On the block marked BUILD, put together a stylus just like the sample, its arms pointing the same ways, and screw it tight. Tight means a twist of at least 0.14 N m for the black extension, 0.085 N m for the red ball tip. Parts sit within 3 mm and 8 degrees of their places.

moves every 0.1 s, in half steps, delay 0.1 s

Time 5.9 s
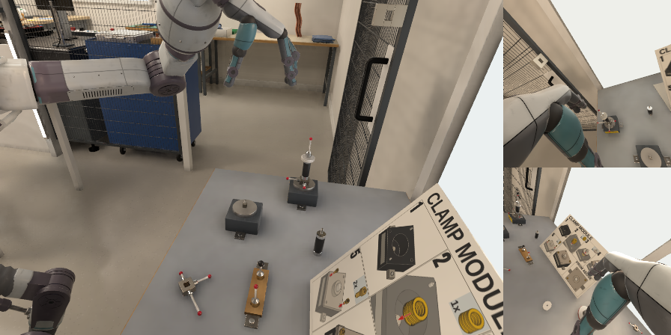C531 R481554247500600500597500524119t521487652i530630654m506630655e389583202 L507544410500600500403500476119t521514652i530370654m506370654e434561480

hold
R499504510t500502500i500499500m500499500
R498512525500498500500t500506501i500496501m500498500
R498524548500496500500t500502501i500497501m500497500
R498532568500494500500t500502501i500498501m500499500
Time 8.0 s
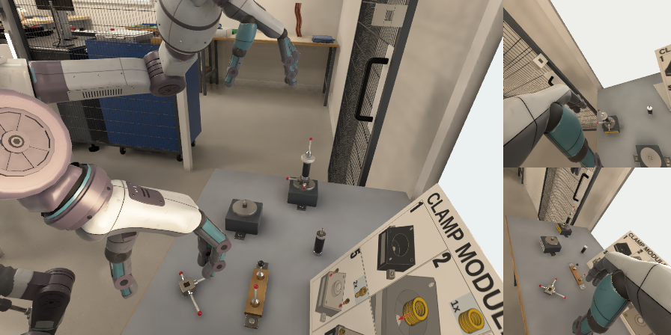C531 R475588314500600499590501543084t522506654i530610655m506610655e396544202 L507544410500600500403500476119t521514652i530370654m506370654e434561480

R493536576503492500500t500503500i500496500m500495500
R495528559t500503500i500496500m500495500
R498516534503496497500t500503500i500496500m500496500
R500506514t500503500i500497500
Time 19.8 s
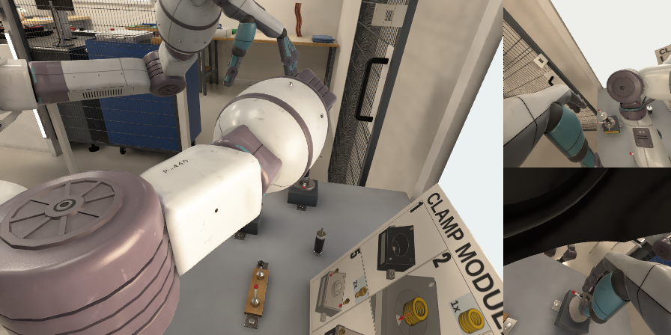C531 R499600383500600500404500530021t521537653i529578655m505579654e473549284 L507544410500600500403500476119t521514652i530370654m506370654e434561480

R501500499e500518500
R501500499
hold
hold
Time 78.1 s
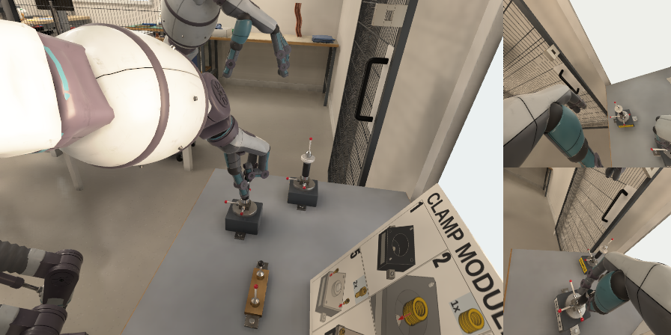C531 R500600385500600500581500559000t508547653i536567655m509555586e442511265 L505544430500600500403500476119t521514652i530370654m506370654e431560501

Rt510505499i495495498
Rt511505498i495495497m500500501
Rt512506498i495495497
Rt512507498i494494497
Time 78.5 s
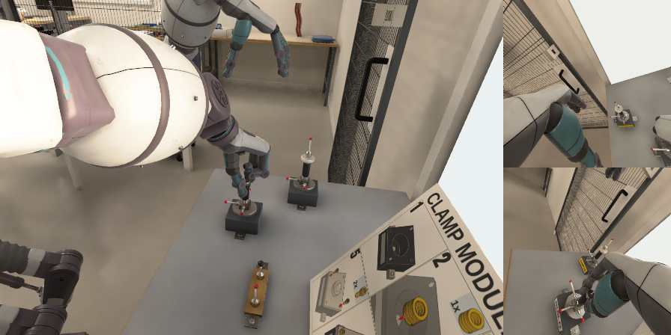C531 R500600385500600500581500559000t512543653i533570655m509555587e442511266 L505544430500600500403500476119t521514652i530370654m506370654e431560501

Rt512509497i494493497
Rt511510497
Ri498491497
Rt503499500i498501500
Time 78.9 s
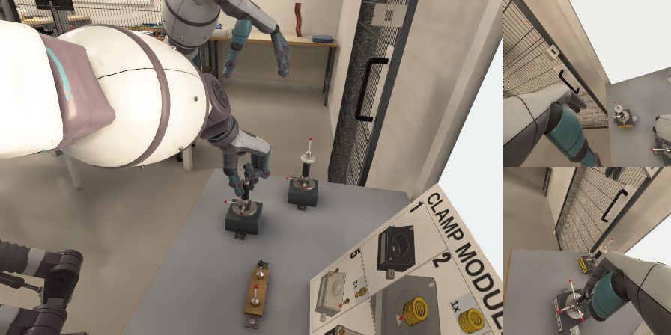C531 R501600385500600500581500559004t520540653i525574655m509555587e442511265 L505544430500600500403500476119t521514652i530370654m506370654e431560501

Rt502496500i498504500
Rt501495500i499505500
Rt496497500i504503500
Rt489501500i510499500
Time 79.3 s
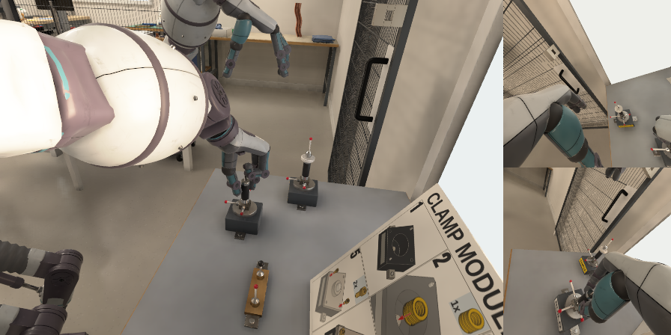C531 R500600385500600500581500559011t522536654i523578655m509556587e442511266 L505544430500600500403500476119t521514652i530370654m506370654e431560501

Rt485507500i515494500
Rt487509500i513492500
Rt495509499i505491499
Rt503510499i497490498
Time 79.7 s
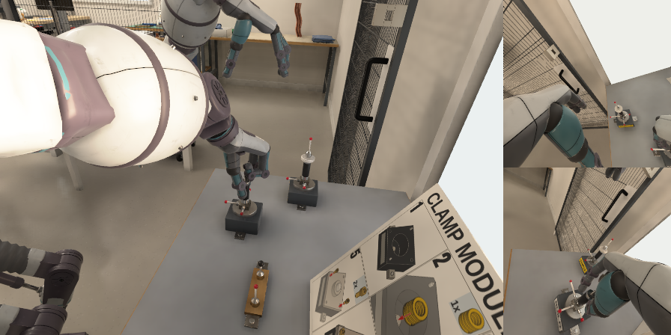C531 R500600385500600500581500559002t506542654i540573656m509556587e442511266 L505544430500600500403500476119t521514652i530370654m506370654e431560501

Rt509511498i494489497
Rt510506500i495493498m500500501
hold
Rt510505499i496495498
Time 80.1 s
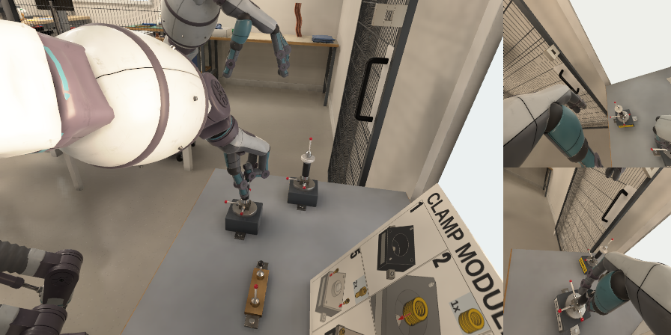C531 R500600385500600500581500559000t509546653i536567655m509555588e442511265 L505544430500600500403500476119t521514652i530370654m506370654e431560501

Rt510505498i495495497
Rt511506498i494495497
Rt511506498i494494497
Rt511508497i494493497
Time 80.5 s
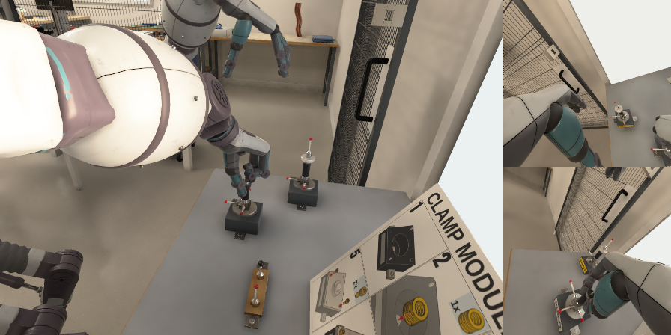C531 R501600385500600500581500559000t513543653i531571655m509556588e442511266 L505544430500600500403500476119t521514652i530370654m506370654e431560501

Rt511509497i495492497
Rt510510497
Rt505499500i498501500
Rt503497500i499503500
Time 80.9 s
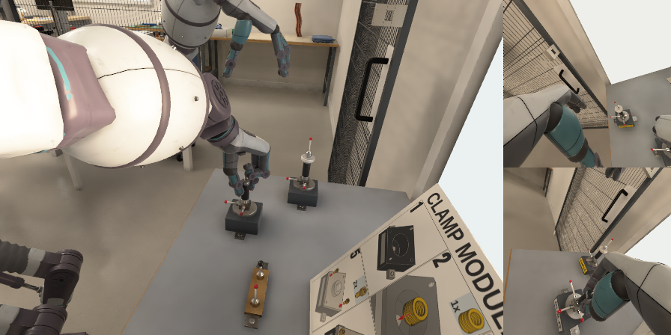C531 R501600385500600500581500559004t520540653i524574655m509556588e442511266 L505544430500600500403500476119t521514652i530370654m506370654e431560501

Rt501495500i499505500
Rt498497500i502503500
Rt492499500i508500500
Rt486505500i513496500
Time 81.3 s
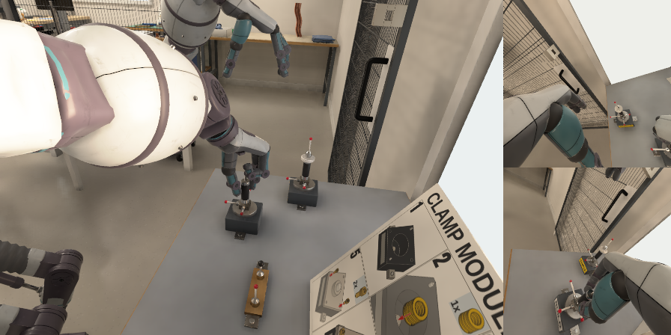C531 R500600385500600500581500559011t521536653i525579655m509556588e442511266 L505544430500600500403500476119t521514652i530370654m506370654e431560501

Rt485508500i513492500
Rt491509499i508492499
Rt500509499i501491499
Rt507510499i495490498
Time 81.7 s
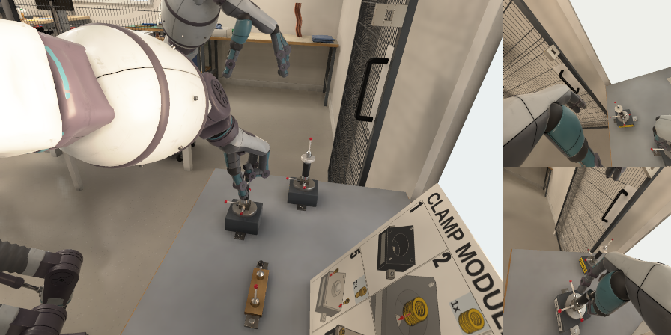C531 R500600385500600500581500559001t506543654i539572655m509556588e442511266 L505544430500600500403500476119t521514652i530370654m506370654e431560501

Rt509510499i494490497
Rt509506500i496494498
Rt509505500i496495498
Rt510505499i496495498
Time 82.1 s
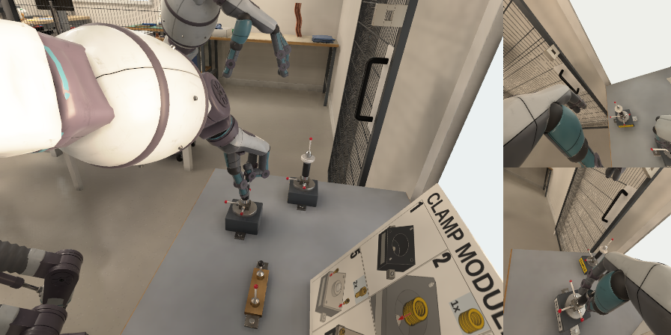C531 R500600385500600500581500559000t509546653i536567655m509556588e442511266 L505544430500600500403500476119t521514652i530370654m506370654e431560501

Rt511505498i495495497
Rt511506498i494494497
Rt512506497i494494496
Rt512508497i495493497
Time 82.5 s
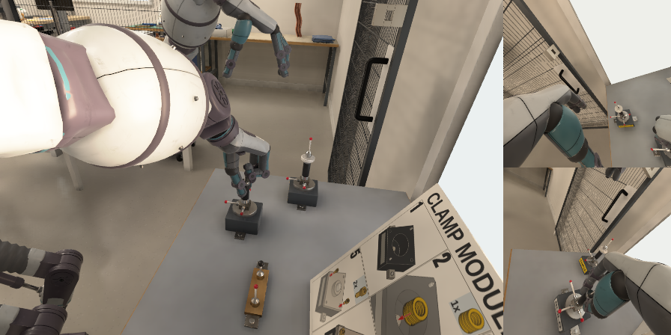C531 R501600385500600500581500559001t514543653i530572655m509556588e442511266 L505544430500600500403500476119t521514652i530370654m506370654e431560501

Ri496491497
Rt508510497
Rt503498500i499502500
Rt501495500i499505500
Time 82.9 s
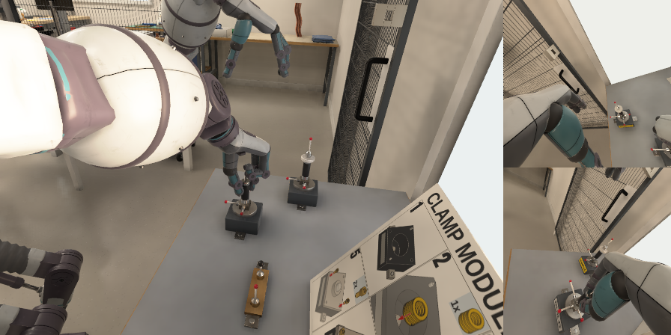C531 R501600385500600500581500559004t522541653i524575655m509556588e442511265 L505544430500600500403500476119t521514652i530370654m506370654e431560501

Rt499495500i500505500
Rt494497500i505502500
Rt488502500i512497500
Rt485507500i514493500
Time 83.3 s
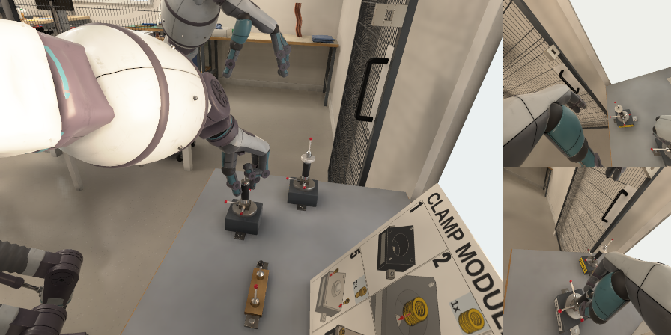C531 R500600385500600500581500559011t519536653i527579655m509556588e442511266 L505544430500600500403500476119t521514652i530370654m506370654e431560501

Rt489509500i511491500
Rt496509499i503492499
Rt505510499i497491498
Rt509510499i494490497
